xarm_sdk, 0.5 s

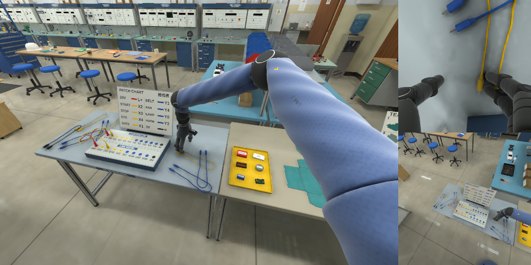R 924 10 33, 12 -2 -99, -81 57 -11, 80, tips 0 -52 177, 15 50 178, -15 51 178. Base. Head -5 38. Camera 145 -10 750, 78 -7 -62, -9 -100 0
arm.set_servo_cartesian([924.1, 9.8, 33.4, -173.8, 3.3, -125.0])
arm.set_gripper_position(449)
arm.move_thumb(0.0, -52.4, 176.9)
arm.move_index(15.2, 50.5, 177.8)
arm.move_middle(-15.2, 50.6, 177.7)
base.move(0.0, 0.0, 0.0)
head.move(-5.0, 38.1)

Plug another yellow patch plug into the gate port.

arm.set_servo_cartesian([905.3, 21.8, 29.8, -173.0, 3.1, -125.3])
arm.set_gripper_position(451)
arm.move_thumb(0.0, -53.1, 177.1)
arm.move_index(15.2, 50.7, 177.8)
arm.move_middle(-15.2, 50.9, 177.7)
